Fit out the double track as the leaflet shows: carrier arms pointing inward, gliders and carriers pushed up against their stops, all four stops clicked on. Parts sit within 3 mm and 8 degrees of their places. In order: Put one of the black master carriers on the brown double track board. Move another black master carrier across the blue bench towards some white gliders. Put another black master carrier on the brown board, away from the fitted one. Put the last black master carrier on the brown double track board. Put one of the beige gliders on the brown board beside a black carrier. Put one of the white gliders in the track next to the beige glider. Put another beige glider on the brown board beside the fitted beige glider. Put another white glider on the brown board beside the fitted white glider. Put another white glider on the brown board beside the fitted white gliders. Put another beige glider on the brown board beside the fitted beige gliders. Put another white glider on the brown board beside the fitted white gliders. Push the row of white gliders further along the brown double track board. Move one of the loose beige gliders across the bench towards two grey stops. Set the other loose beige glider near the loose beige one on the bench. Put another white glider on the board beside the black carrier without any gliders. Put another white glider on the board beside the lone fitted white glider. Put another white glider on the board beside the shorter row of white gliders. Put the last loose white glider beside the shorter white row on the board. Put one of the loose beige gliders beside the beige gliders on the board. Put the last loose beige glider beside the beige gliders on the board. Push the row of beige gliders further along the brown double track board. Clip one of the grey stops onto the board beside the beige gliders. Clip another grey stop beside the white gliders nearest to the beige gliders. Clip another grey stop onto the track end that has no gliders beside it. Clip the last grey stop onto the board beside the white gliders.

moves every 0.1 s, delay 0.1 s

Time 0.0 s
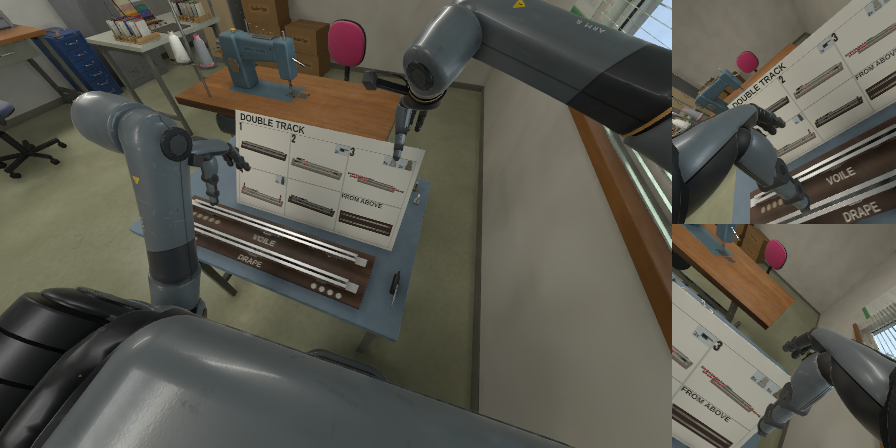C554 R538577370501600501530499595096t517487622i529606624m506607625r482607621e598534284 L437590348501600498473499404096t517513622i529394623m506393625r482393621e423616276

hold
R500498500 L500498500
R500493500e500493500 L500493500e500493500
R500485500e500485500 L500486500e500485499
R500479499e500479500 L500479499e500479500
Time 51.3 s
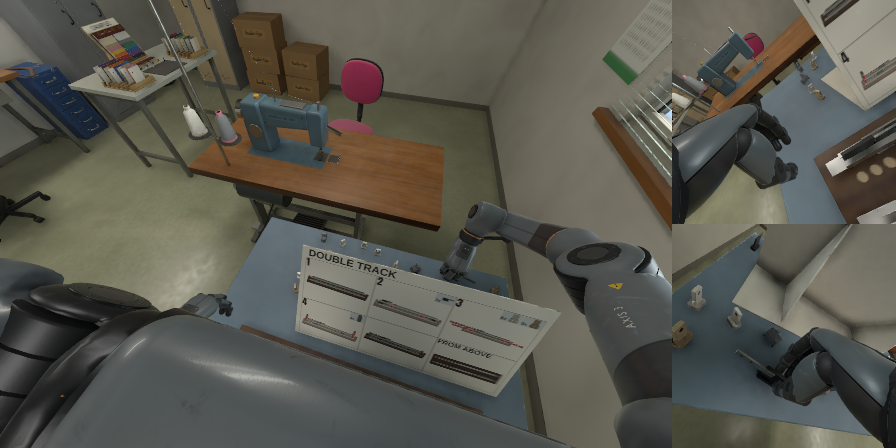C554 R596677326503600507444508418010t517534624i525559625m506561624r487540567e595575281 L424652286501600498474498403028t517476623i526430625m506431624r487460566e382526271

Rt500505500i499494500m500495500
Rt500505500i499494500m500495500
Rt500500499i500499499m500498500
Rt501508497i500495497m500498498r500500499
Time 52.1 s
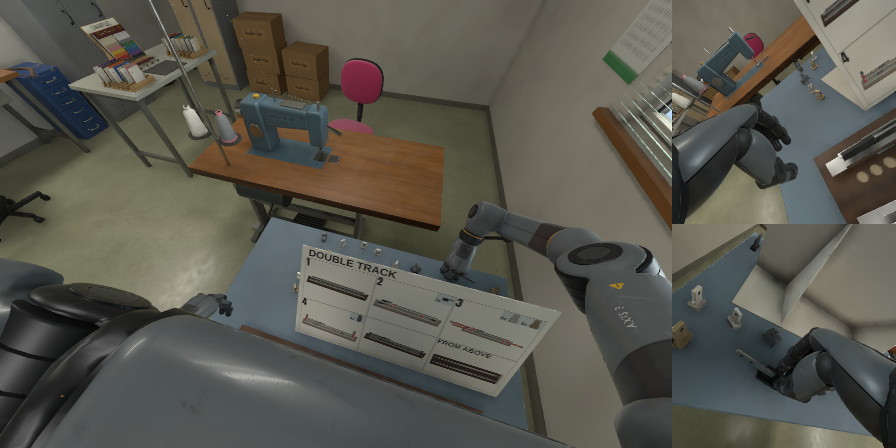C554 R596676326503600507444508418000t517538623i524555625m506556624r487540564e596573281 L424652286501600498474498403028t517476623i526430625m506431624r487460566e382526271

R499464501i499489496r500500497
R494455502499503500500r500500497
R476460506498512501500
R457472509498521502500r500501497
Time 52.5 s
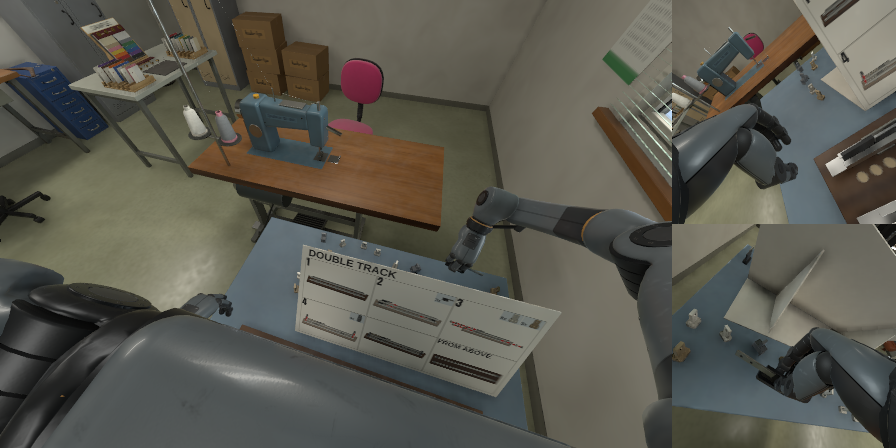C554 R592659328504600506438507422000t516538623i524555625m506556624r487540560e603559280 L424652286501600498474498403028t517476623i526430625m506431624r487460566e382526272

R445486512498527502500
R440495513497530503500e496499504
R438499513498531504500r500501498e496501504
R439499511499531503500
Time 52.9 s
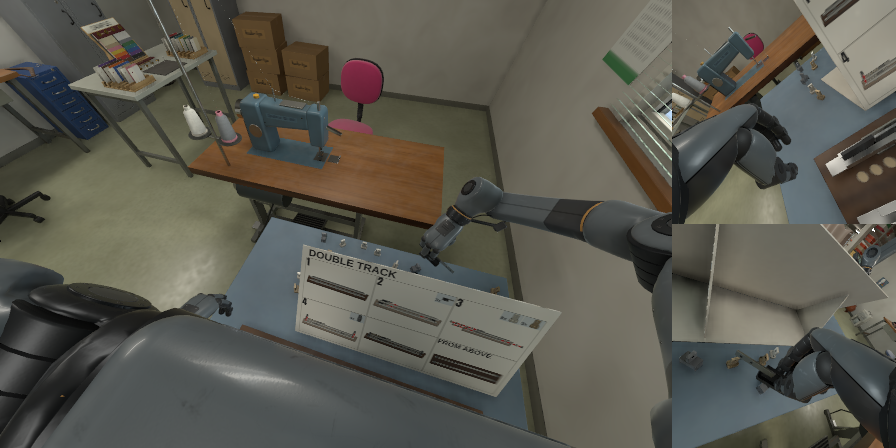C554 R569655333502600502414503449000t516538623i524555625m506556624r487541558e603557281 L424652286501600498474498403028t517476623i526430625m506431624r487460566e382525271

R438499509499531504500
R438499509500531504500
R439501511500531504500
R439504512501531504500
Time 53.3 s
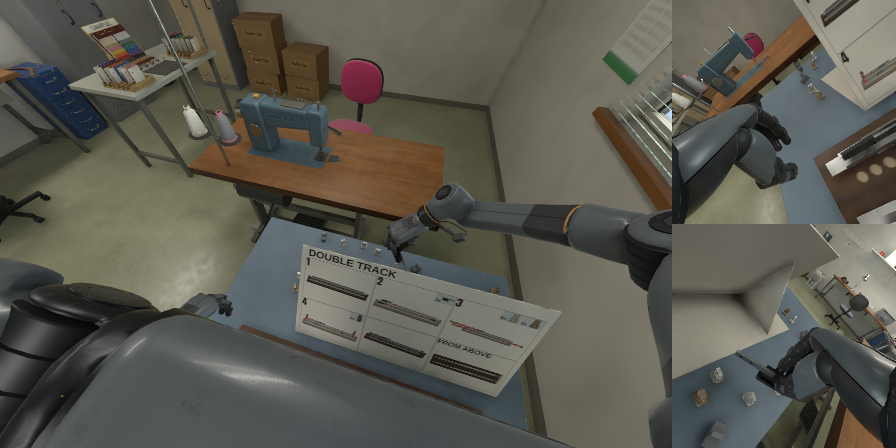C554 R542655338499600500400499493000t516538623i524555625m506556624r487542556e602557282 L424652286501600498474498403028t517476623i526430625m506431624r487460566e382525271

R447516510501527504500
R458528507501522503500
R475536504501513502500
R492538502
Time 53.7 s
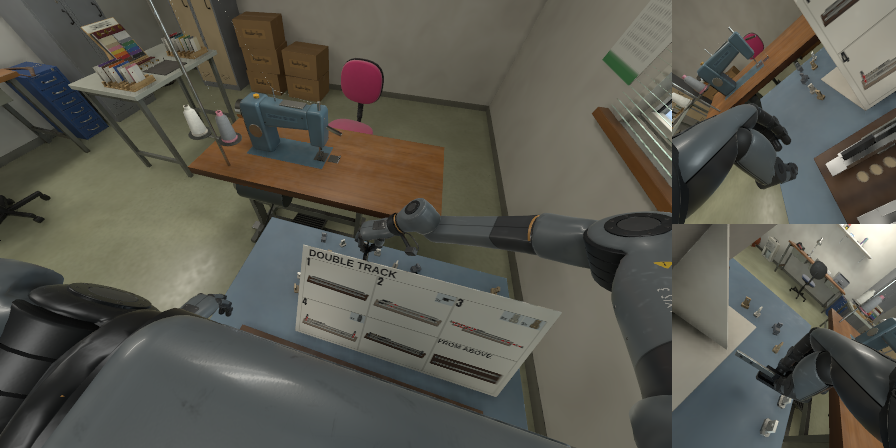C554 R521663343494600501404494529000t516538623i524555625m506556624r487542556e596563285 L424652286501600498474498403028t517476623i526430625m506431624r487460566e382525271

R500532500501501500500
R501521499
R500510500
hold
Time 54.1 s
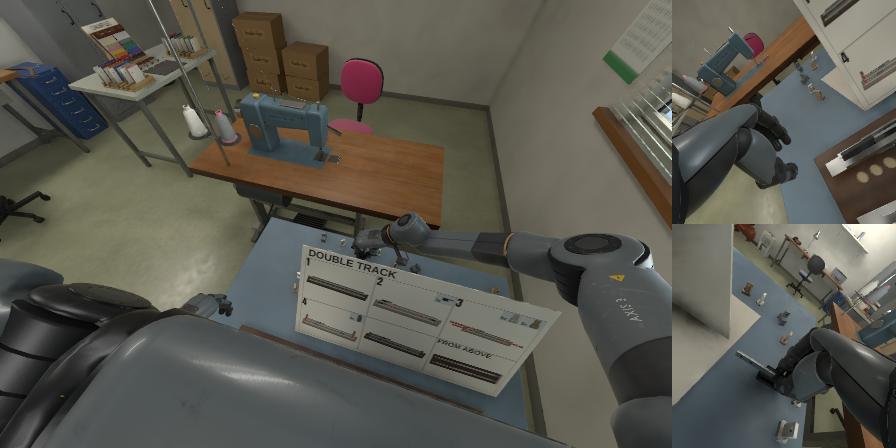C554 R521674344494600502405494530000t516538623i524555625m506556624r487542556e592574284 L424652286501600498474498403028t517476623i526430625m506431624r487460566e382525271

R500501499501500500500
hold
Rt503517493r500501500
R500499500
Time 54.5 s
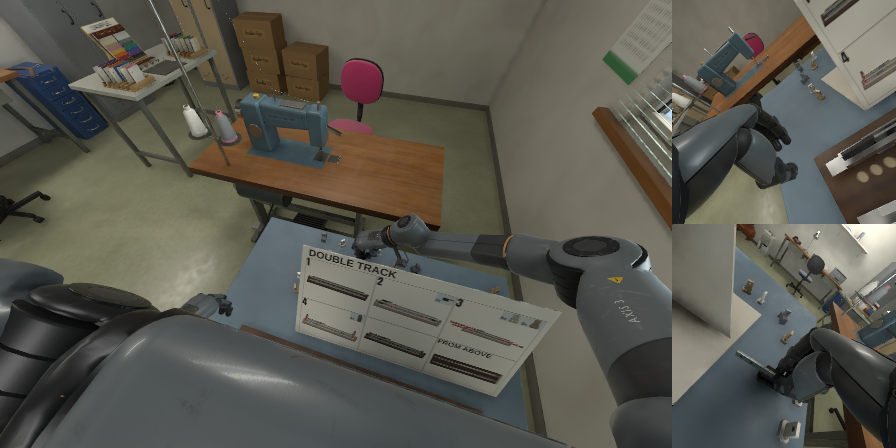C554 R521675344494600503405494530000t516538623i524555625m506556624r486542556e592575283 L424652286501600498474498403028t517476623i526430625m506431624r487460566e382525271

hold
hold
R500501500
R499503500499503500500
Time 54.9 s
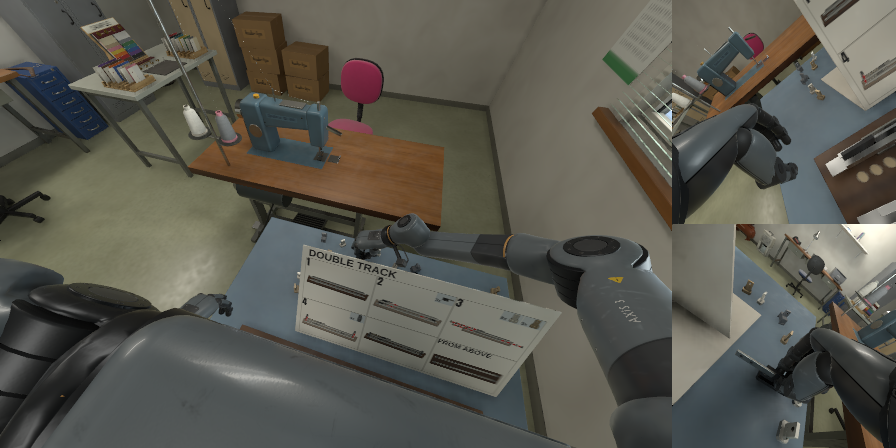C554 R521675344494600503405494530000t516538623i524555625m506555624r486543556e592575283 L424652286501600498474498403028t517476623i526430625m506431624r487460566e382525271

R498504500498505500500
R499504500499504500500
R500504500
hold
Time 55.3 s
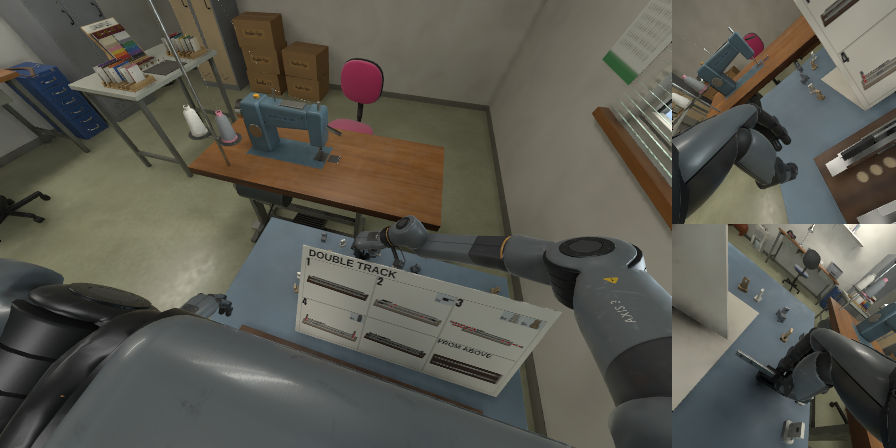C554 R520676344494600502407494535000t516538623i524555625m506555624r486543556e591575283 L424652286501600498474498403028t517476623i526430625m506431624r487460566e382525271

hold
hold
Rt502509498i500494498m500496499
Rt499500500i500499500m500499500
Rt500499500i500501500m500501500
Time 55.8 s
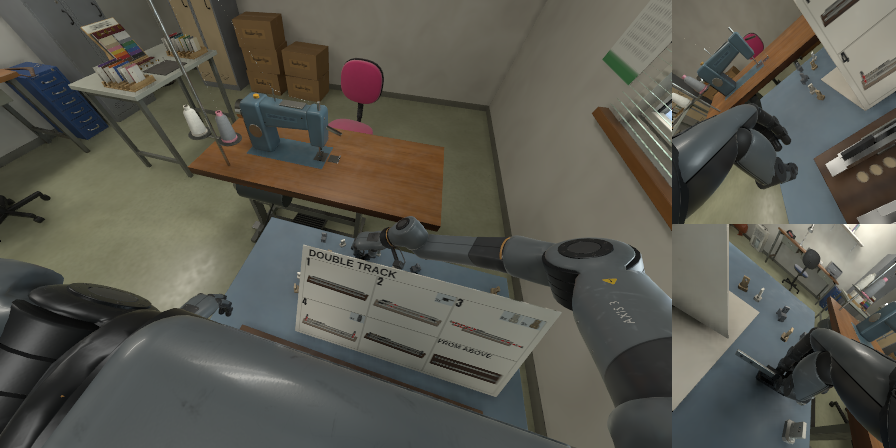C554 R520677344494600502407494535002t516537624i524555625m506556625r486543556e591576283 L424652286501600498474498403028t517476623i526430625m506431624r487460566e382525271

Rt500499500i500502500m500502500
Rt500499499i500502499m500503499
Rt500498500i500503500m500503500
Rt500491500i501510500m500508500r500499504
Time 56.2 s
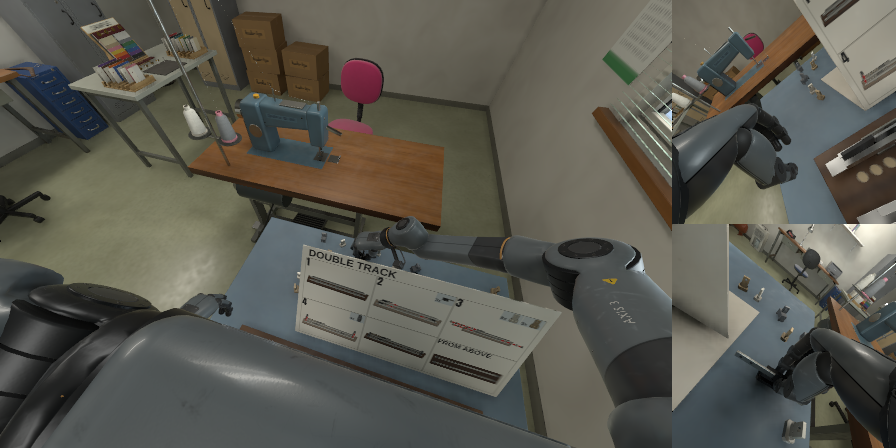C554 R520677344494600502407494535006t516536623i524557625m506558624r486543556e591576283 L424652286501600498474498403028t517476623i526430625m506431624r487460566e382525271

Rt500489500i501513500m500511500r500497506
Rm500509500r500497507
Rr500499505
Rr500500504
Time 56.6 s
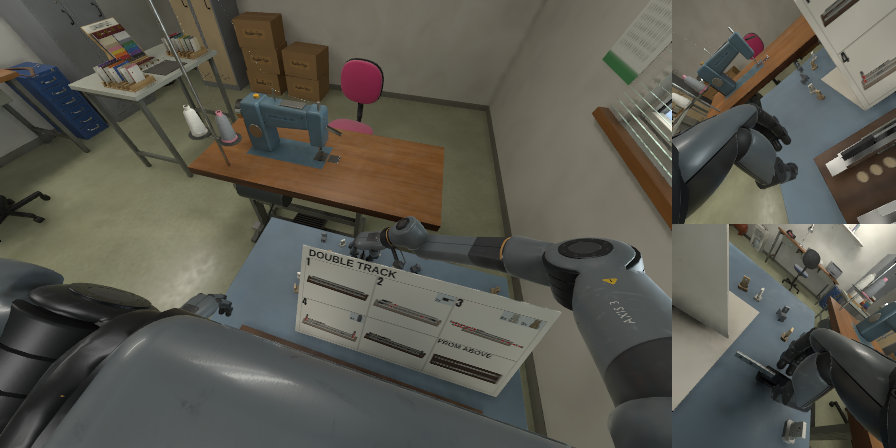C554 R520677344494600502407494535027t516525623i526569625m506569624r487540563e591576283 L424652286501600498474498403028t517476623i526430625m506431624r487460566e382525271

Rr500500503
R500495500
R500484500i500499500
R507473498499500500500
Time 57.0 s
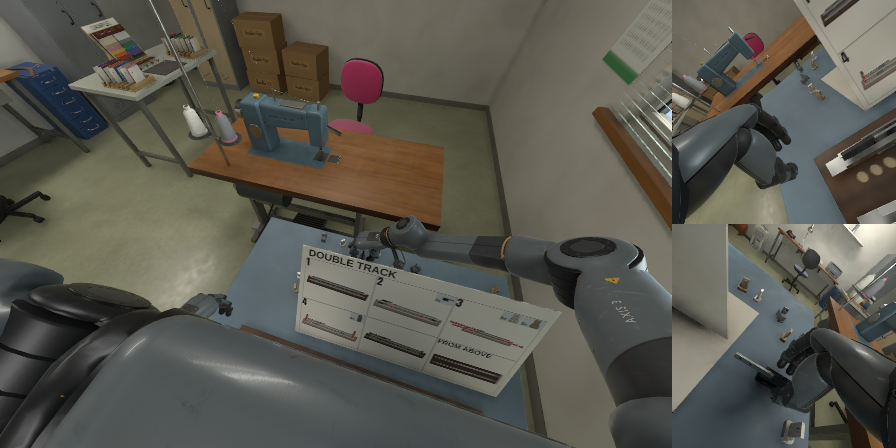C554 R520674344494600502407494535029t516524623i526570625m506569624r487540566e592573284 L424652286501600498474498403028t517476623i526430625m506431624r487460566e382525271

R520467492498500501500
R536472486498499503500
R551485480497498505500
R560496477496498506500
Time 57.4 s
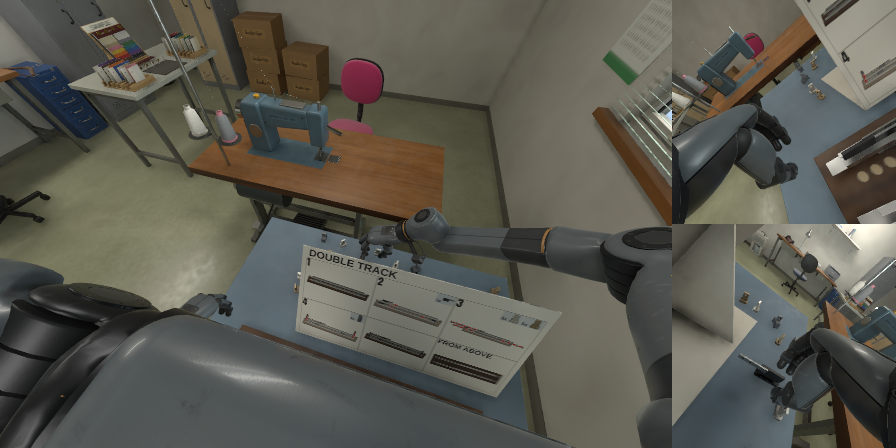C554 R531663339492600500407493535029t516524623i526569625m506570624r487540566e601565280 L424652286501600498474498403028t517476623i526430625m506431624r487460566e382525271

R564501475496498507500
R565502475496497506500
R564501475496497506500
R563500475496498506500
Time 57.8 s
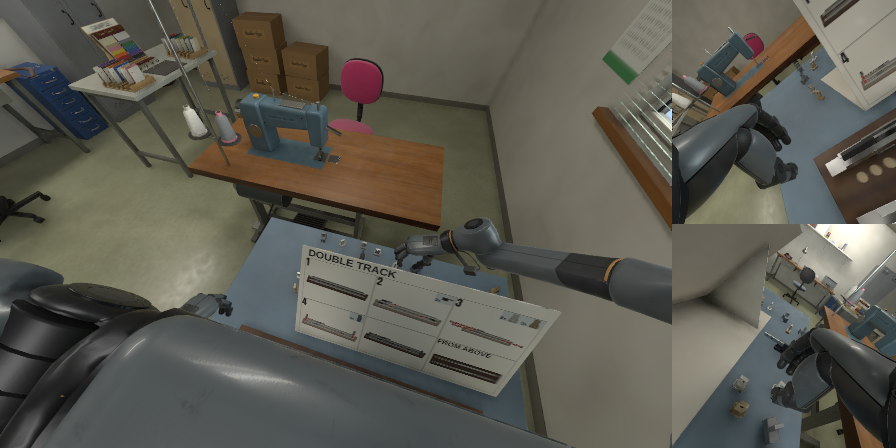C554 R557662329483598494406486532029t516524623i526569625m506570624r487540566e614565265 L424652286501600498474498403028t517476623i526430625m506431624r487460566e382525271

R563501476495498506500
R564502476495498505500e506501487
R563502474496499505500e505502489
R563502471496499505500
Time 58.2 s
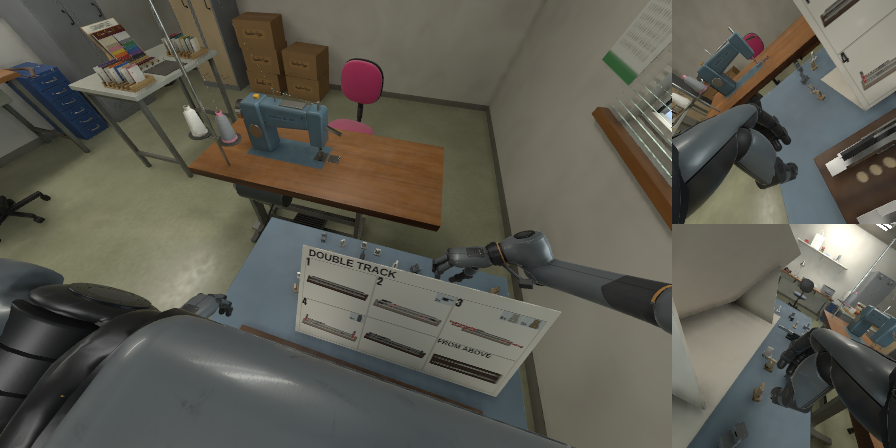C554 R588662316474596488407479531029t516524623i526569625m506570624r487540566e620565254 L424652286501600498474498403028t517476623i526430625m506431624r487460566e382526271

R560501469497499505500
R557501466498499504500
R556501461499500503500
R549500455501501502500
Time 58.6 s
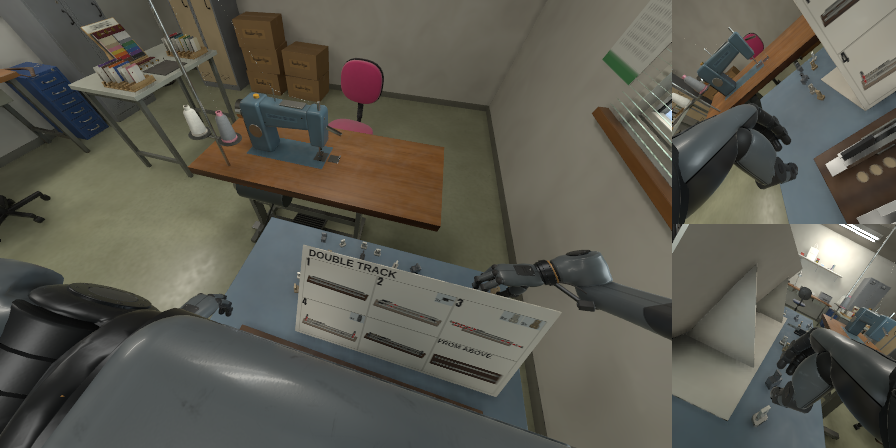C554 R610662303468594485408474530029t516524623i526569625m506570624r487540566e621568250 L424652286501600498474498403028t517476623i526430625m506431624r487460566e382525271

R542499448503502501500
R529499442506502500500
R515498437510504498500
R501497434512505495500e512459445
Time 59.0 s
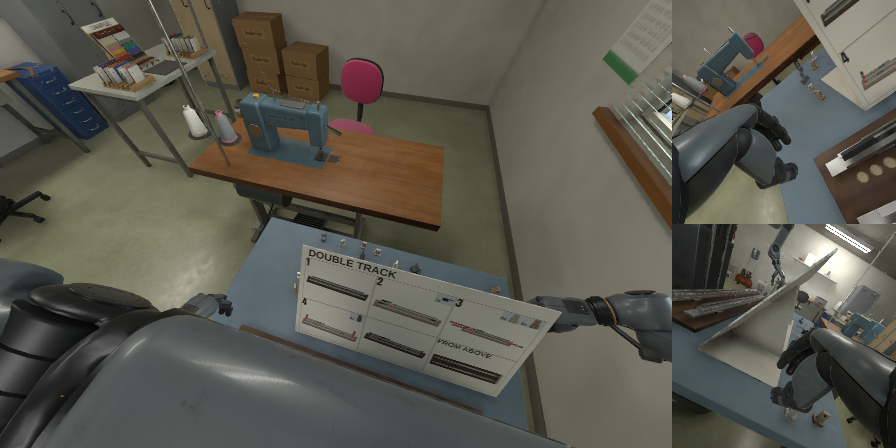C554 R626662280467594493410470531029t516524623i526569625m506570624r487540566e624567237 L424652286501600498474498403028t517476623i526430625m506431624r487460566e382525271

R491496432513505493500
R483498433511505493500
R477500436508504492500
R472501438504503490500
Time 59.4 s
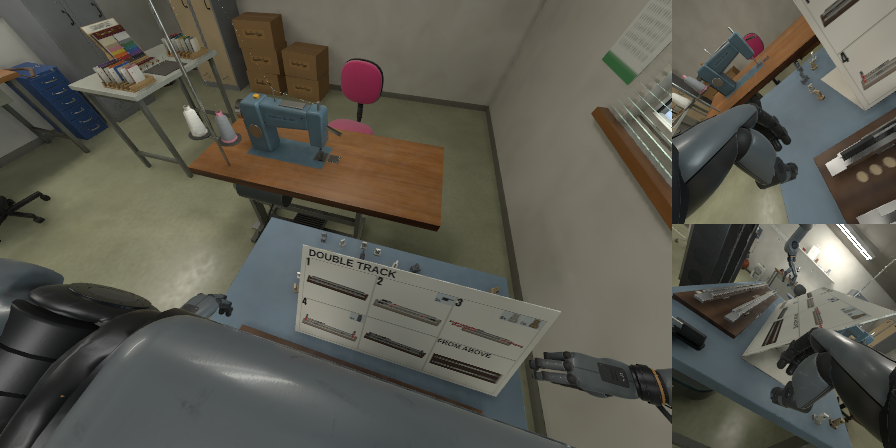C554 R622661253477597512409474533029t516524623i526569625m506570624r487540566e627549215 L424652286501600498474498403028t517476623i526430625m506431624r487460566e382526272

R467500443498501489500
R465501450493499489500
R466503458491498490500
R474506471492498492500
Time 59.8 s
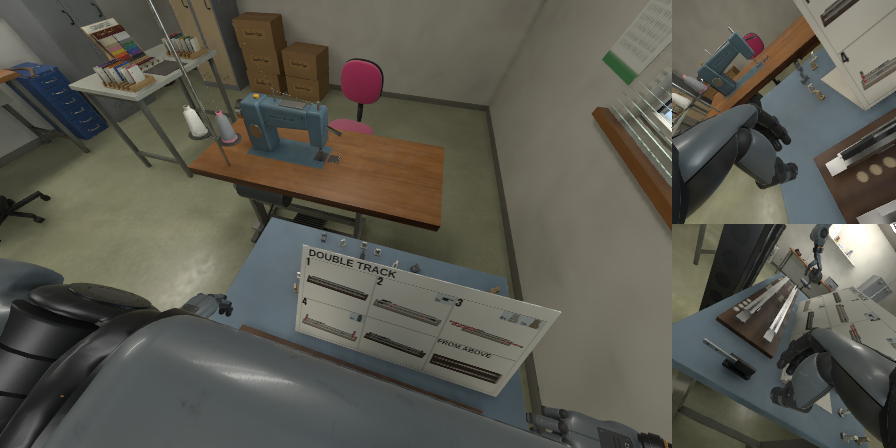C554 R608663229494600507407492535029t516524623i526569625m506570624r487540566e623534203 L424652286501600498474498403028t517476623i526430625m506431624r487460566e382526272

R486511485495498496500
R494511494498499499500
hold
R500502500 L500500500
